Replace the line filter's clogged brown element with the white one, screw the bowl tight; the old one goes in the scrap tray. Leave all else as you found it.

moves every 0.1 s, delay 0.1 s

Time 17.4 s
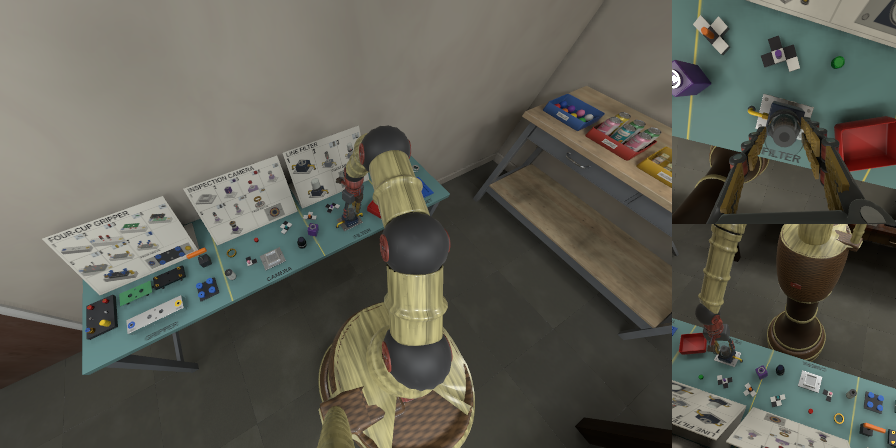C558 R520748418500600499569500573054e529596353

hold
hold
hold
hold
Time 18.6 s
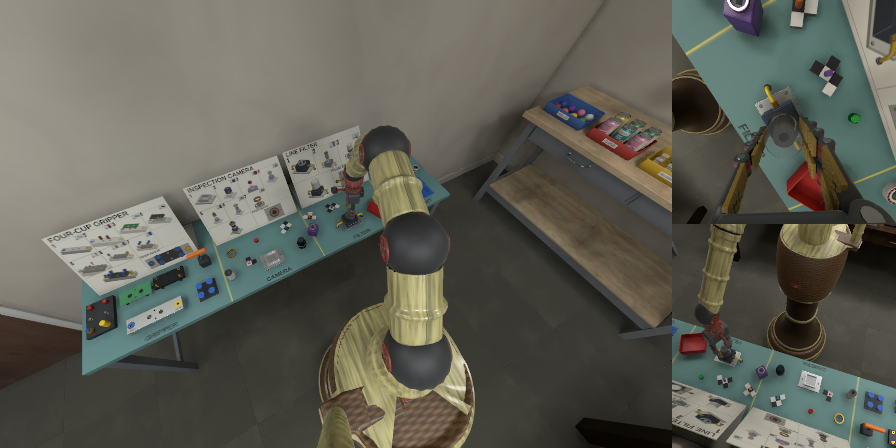C558 R519748419500600500483500599050e528596352

R499498495500443500500
R500498495500443499500
R500498494499444499500
R500498494499444499500
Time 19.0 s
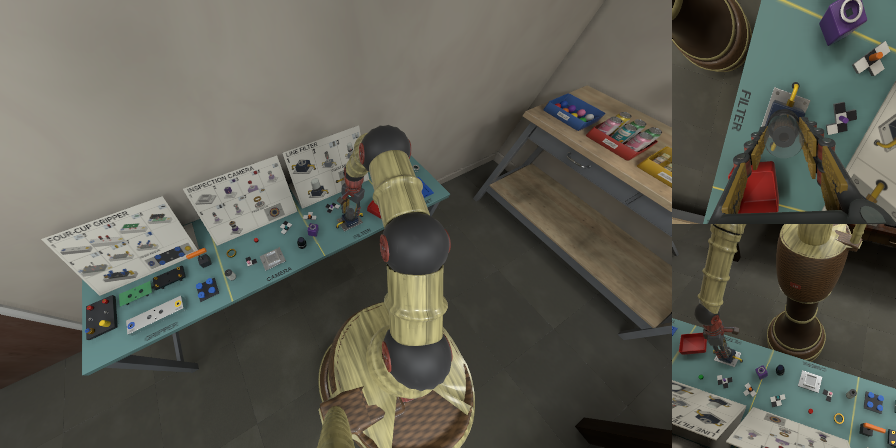C558 R520748419500600501416500554050e529596351

R501498493499443499500
R501498493499443498500
R502498493499443498500
R502498493499443498500
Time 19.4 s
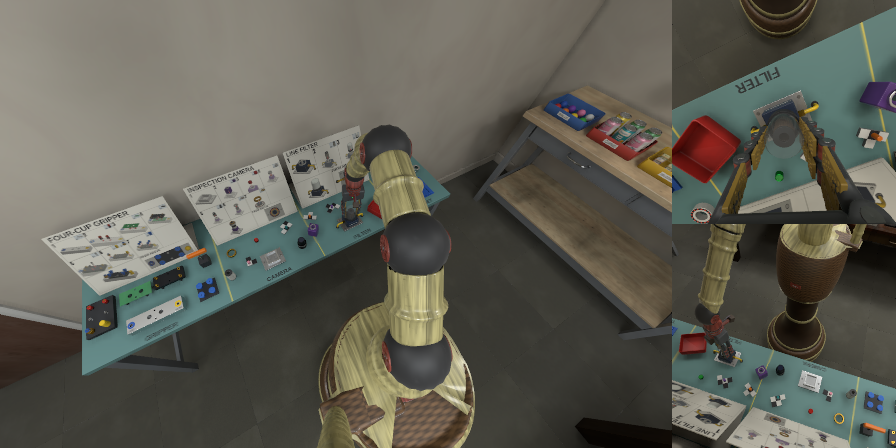C558 R519748419499600501406499466050e530595351

R503498494499444497500
R503498494499444497500
R504498494499443497500
R504498495500443498500
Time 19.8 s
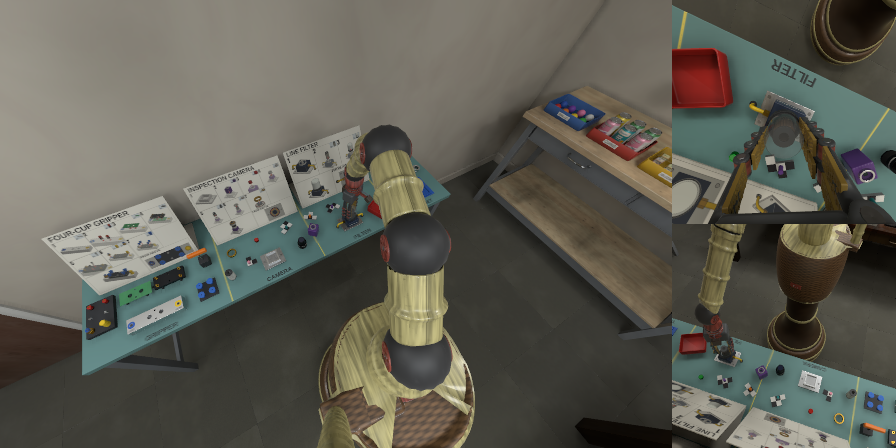C558 R519747418499600500460500408050e530595351

R504498495500444498500
R504498496500444498500
R504498496501443498500
R504498497501443498500
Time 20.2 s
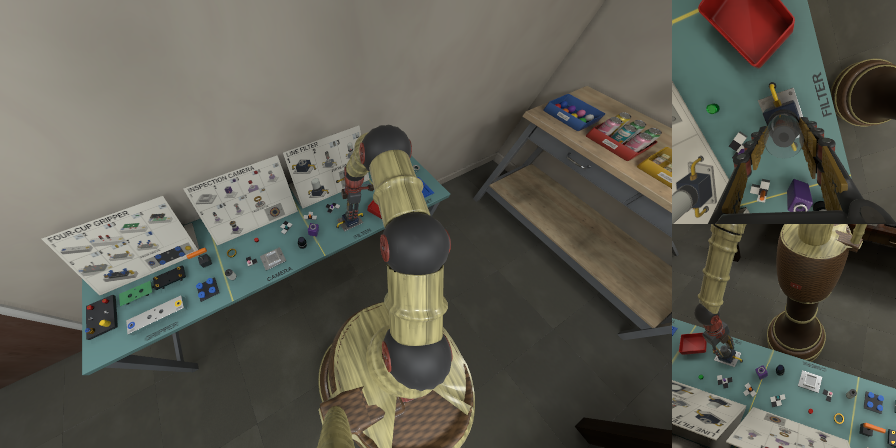C558 R519747418499600499530500405050e530596352

R504498497501447498511
R504498498501466499500
hold
Re497503508
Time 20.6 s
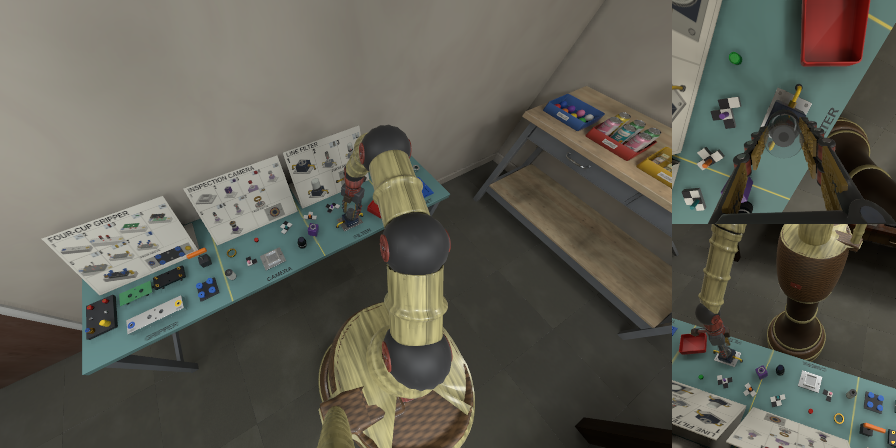C558 R519747418499600500584500446050e529595352

R502498499500500499500
hold
R499499500500504500500
R500498500501523500500
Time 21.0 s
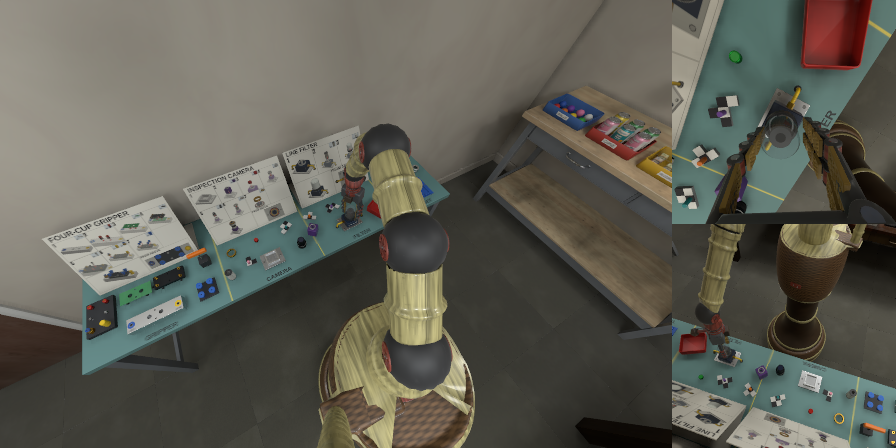C558 R519747418500600499585499448061e528595353

R500498499501543500500
R500498498500553500500
R500498499500556501500
R500498499500556501500
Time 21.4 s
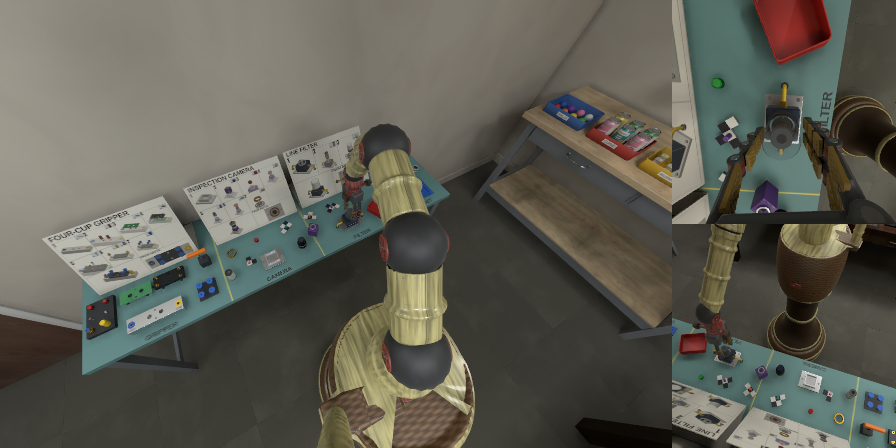C558 R519747418500600500539499408061e529595353

R501498499500556500500
R500498499500556500500
R500498499501556500500
R500498499501556500500
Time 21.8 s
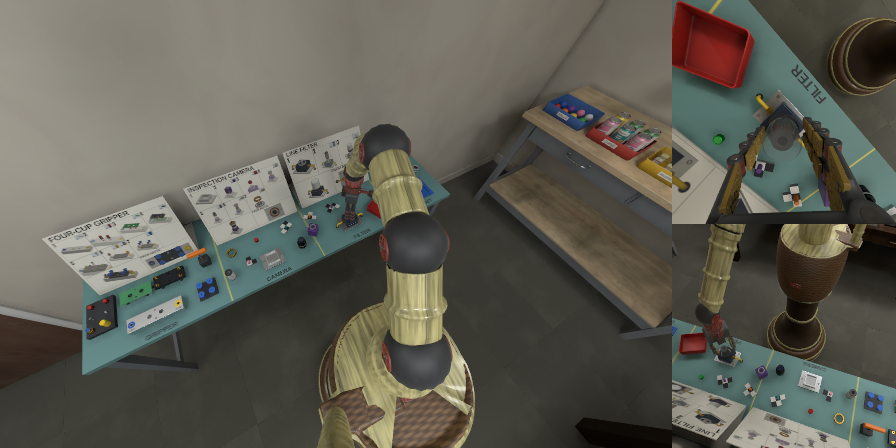C558 R520747418500600500468500405061e529595353

R500498499500556501500
R500499499500556501500
R501499499500556501500
R500498498500555500500
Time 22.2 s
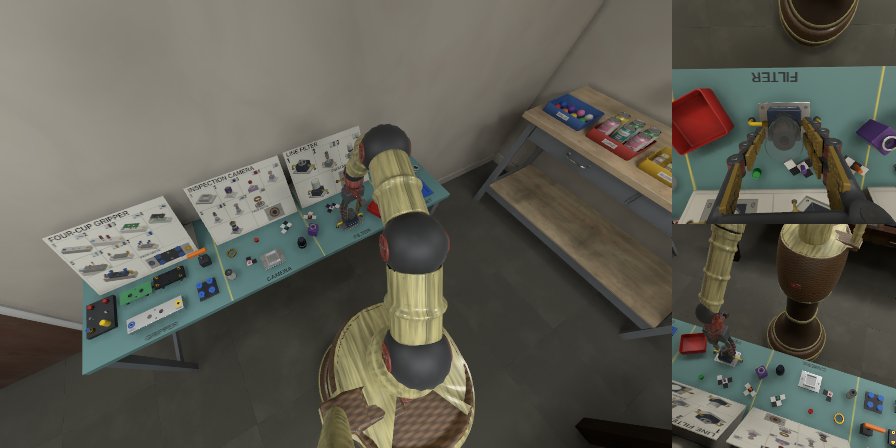C558 R520747419500600500405500468061e529595353

R500498499500555500500
R500498499500556501500
R500498499501556501500
R500498499501556500500
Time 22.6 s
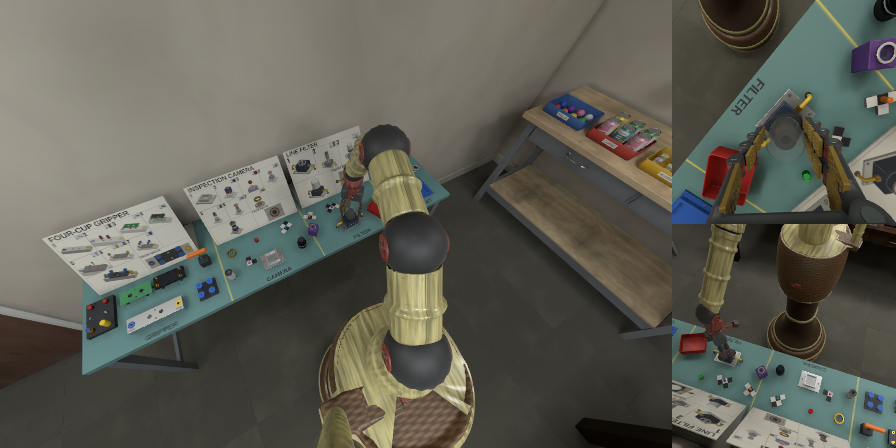C558 R520747419500600500408500538061e529596353

R500498498500556500500
R500499498500556501500
R500499499500556501500
R500498499500556501500
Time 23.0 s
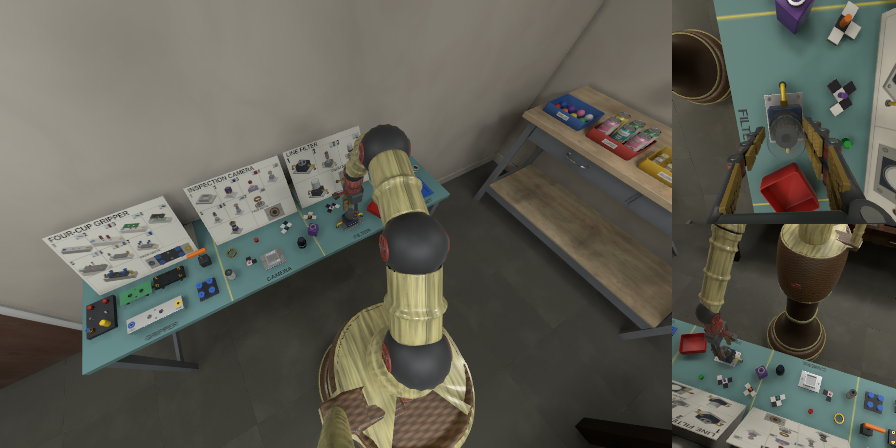C558 R520747418501600500465500594061e529595353

R500498499500555500496
R500498499501555500500
R500498499501552500500
R500498499501533501500
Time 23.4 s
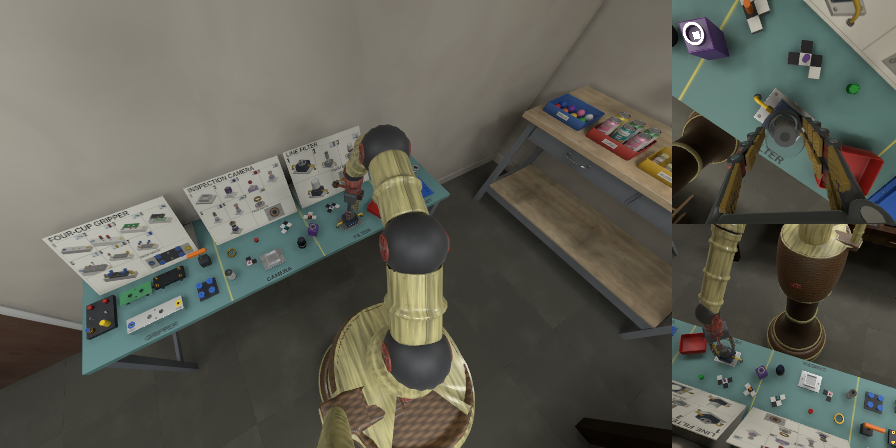C558 R519747418501600500544500590061e528596353

R500498499500513500500
R500499498500502500500
R500498499500500500482
hold
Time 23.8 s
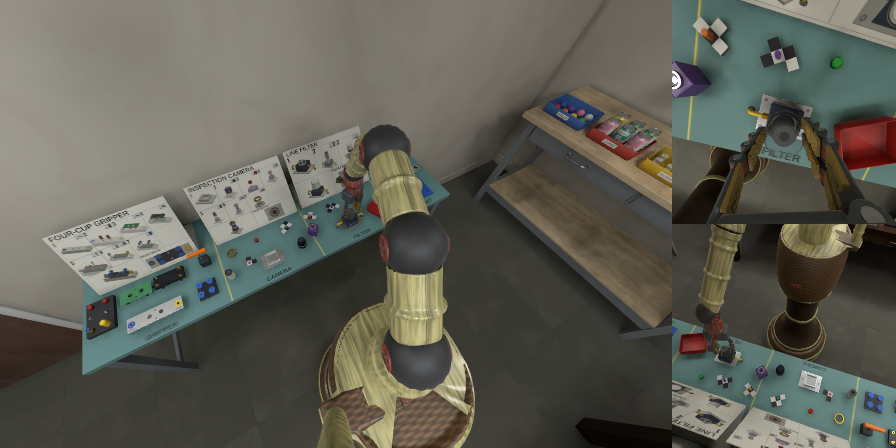C558 R519747419500600500569500573057e528595353

R500498499
hold
hold
hold
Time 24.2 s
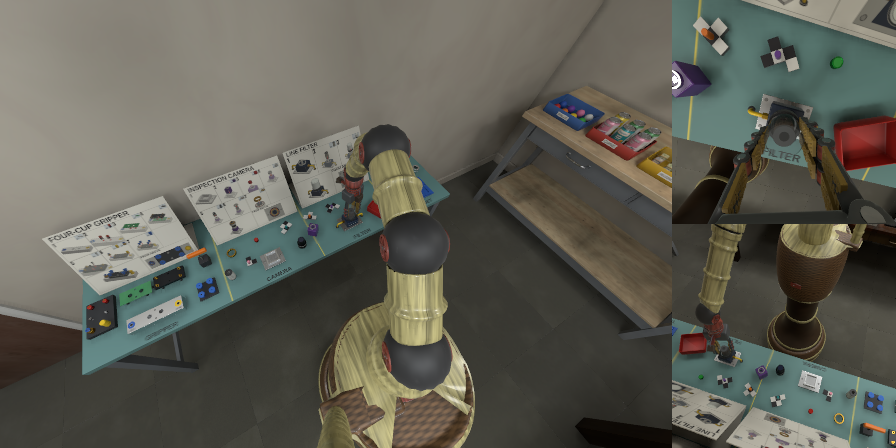C558 R520747419500600500569500572049e529595353

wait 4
R500499498
hold
hold
R500499498500477500500
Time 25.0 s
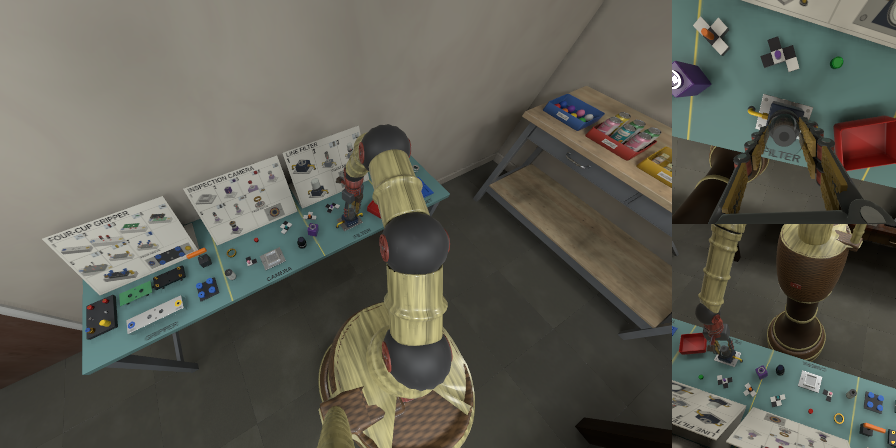C558 R519747418500600500569500572049e529595353

R500498498500454500500
R500498498500444499500
R499498497500443499500
R499498496500443499500
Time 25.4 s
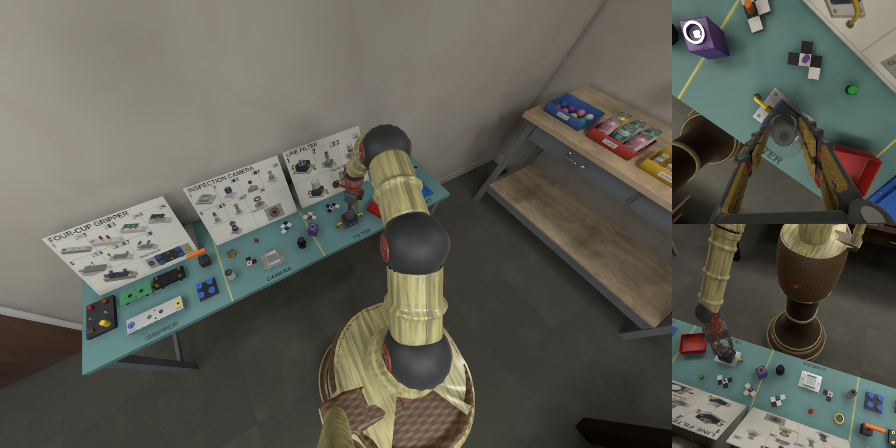C558 R520747418500600500524500597049e529595352

R499498496500444499500
R499497495500444499500
R499497495500443499500
R499497494500443499500
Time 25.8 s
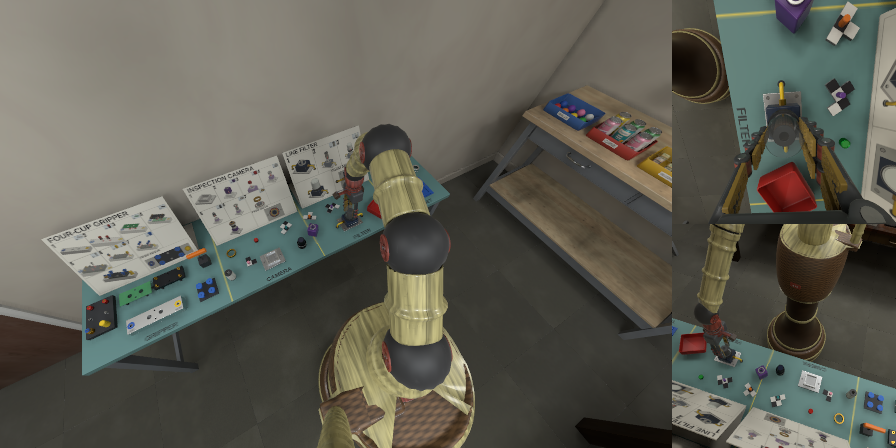C558 R520747418500600500445500584049e529595351

R499497493500443499500
R500497493499443499500
R500497493498443499500
R501497493498443498500
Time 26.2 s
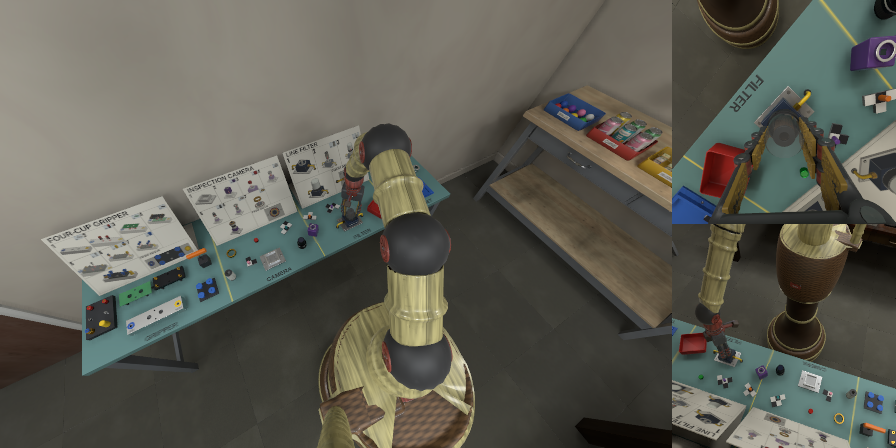C558 R519747418500600502400500506049e529594351

R501497492498443498500
R502496492499444498500
R502496493499444497500
R503496493499443497500
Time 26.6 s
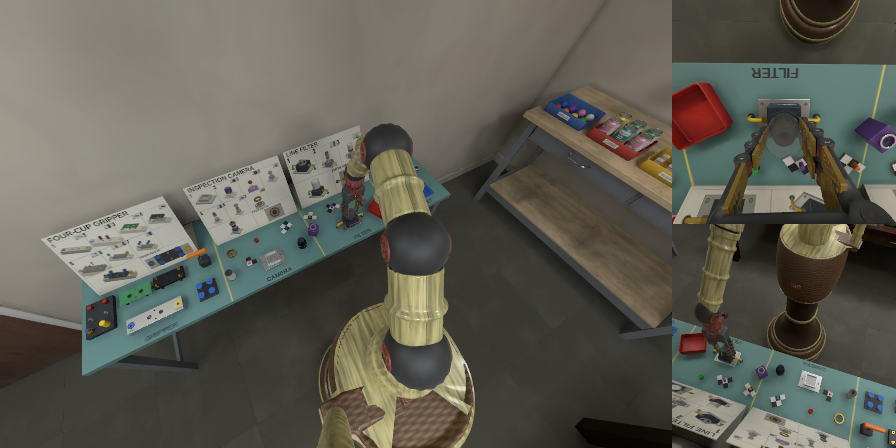C558 R519747418498600501427499432049e530594350

R503496493499443496500
R504496494500443496500
R504496494500443497500
R504496495501444498500
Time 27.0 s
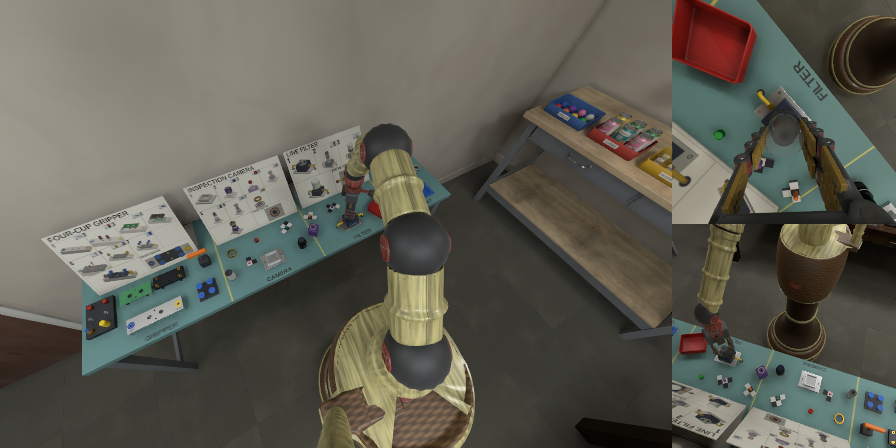C558 R519747418499600500490499400049e530595351

R504496495501444498500
R504496496501443498500
R503497499500447498500
R500498502500467499500
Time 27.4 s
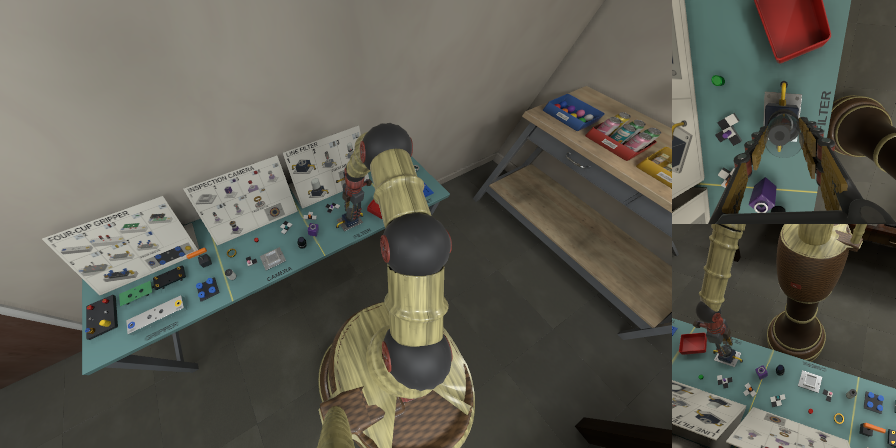C558 R520746418500600500567500425049e529594352

R499499501499488499500
R499499500500498500500
hold
hold
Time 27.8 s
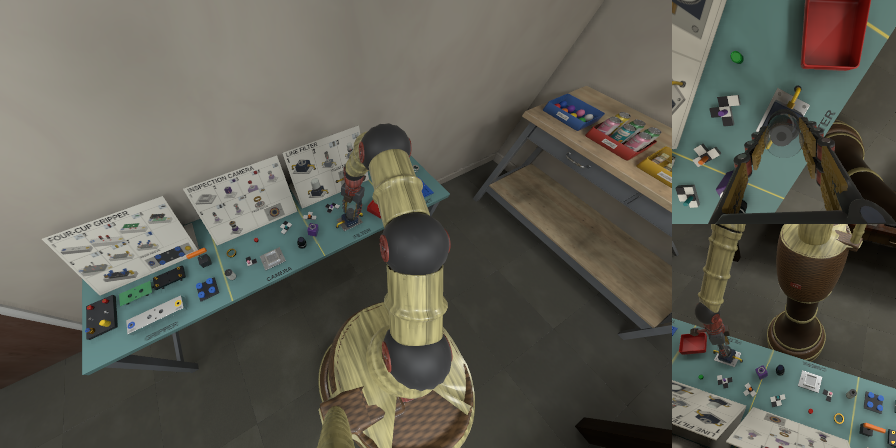C558 R519746418501600500586499448049e529595352

hold
hold
hold
R500497500
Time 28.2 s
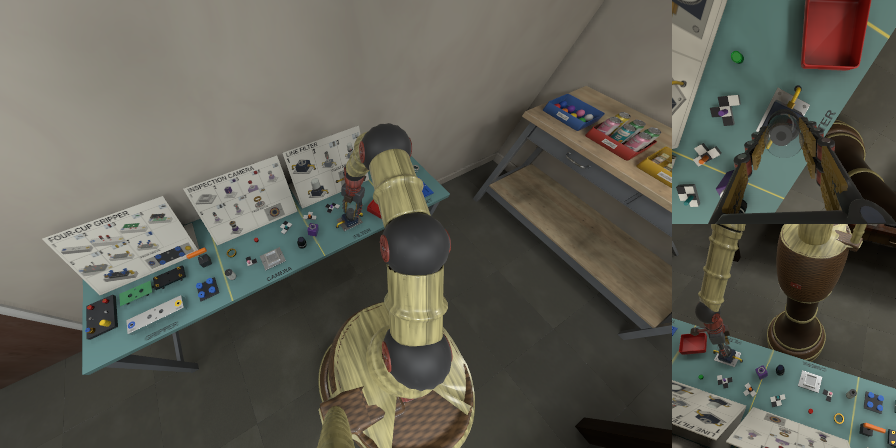C558 R519746418500600500586500448049e529594352

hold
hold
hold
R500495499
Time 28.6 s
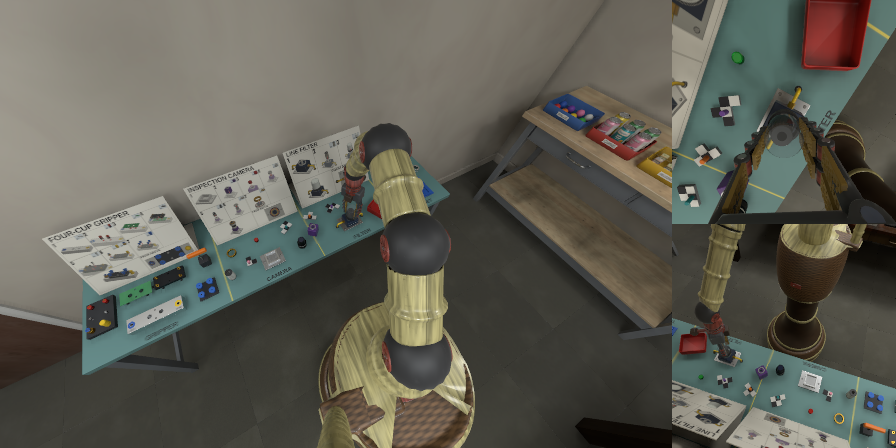C558 R520746418500600500586500448049e529594352

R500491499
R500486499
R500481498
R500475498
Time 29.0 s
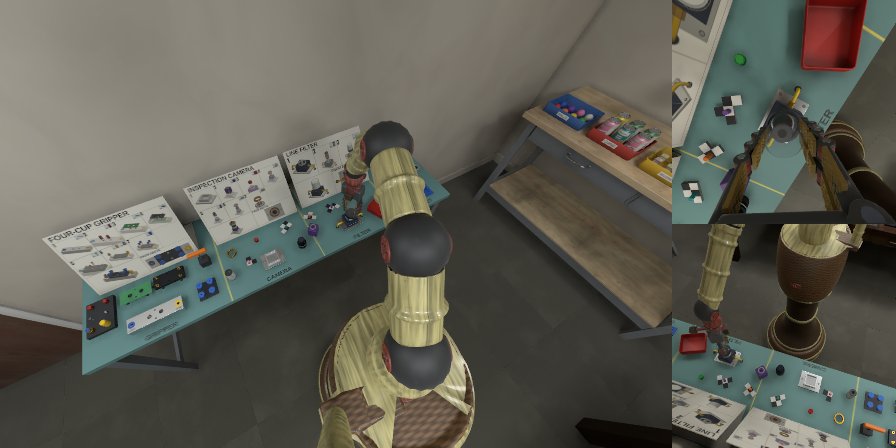C558 R520742418500600500585500448050e529592351

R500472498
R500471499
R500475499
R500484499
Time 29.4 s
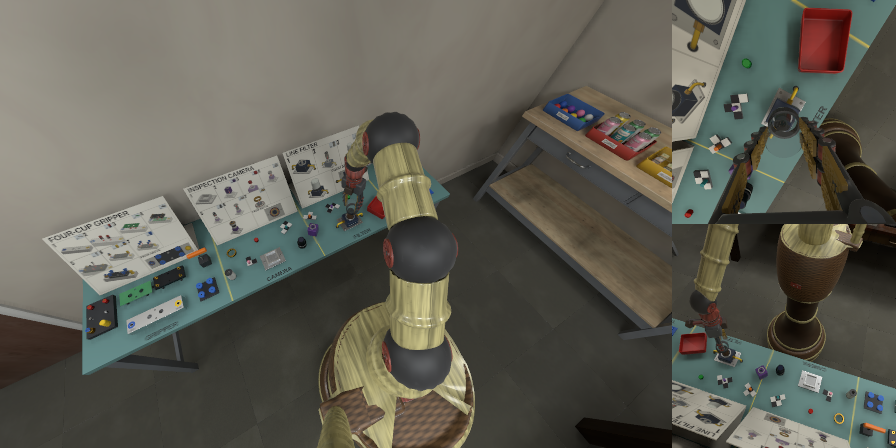C558 R519732418500600500585500448050e529585348

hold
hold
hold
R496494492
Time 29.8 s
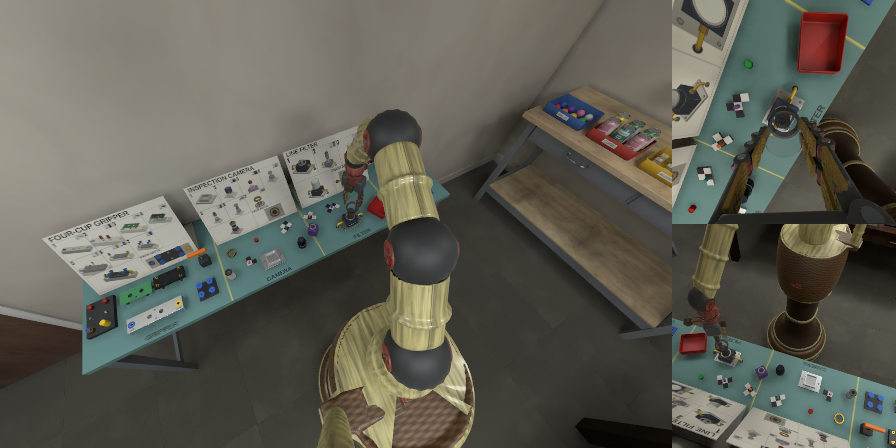C558 R519729418500600500586500448049e529583346

R490490483
R484491472499500501500
R479496465497500502500
R475501459496500502500
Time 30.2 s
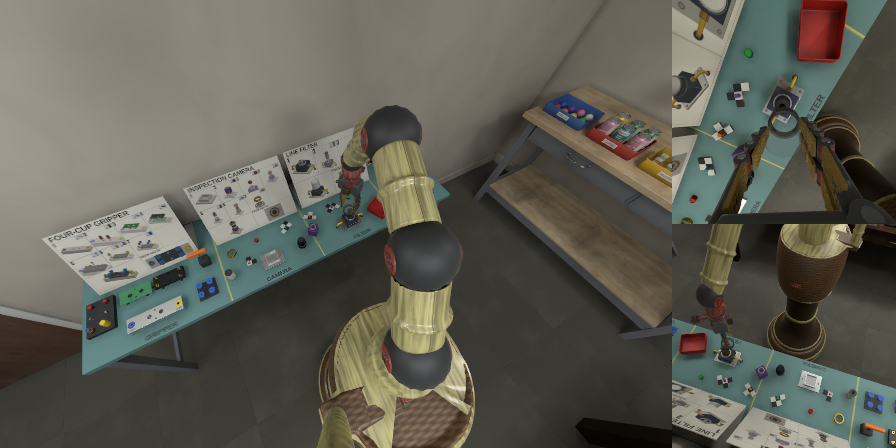C558 R515727410499600499585500448049e528579343

R474505459496500502500
R477518463496500502500
R483531471496500503500
R491541482496500503500
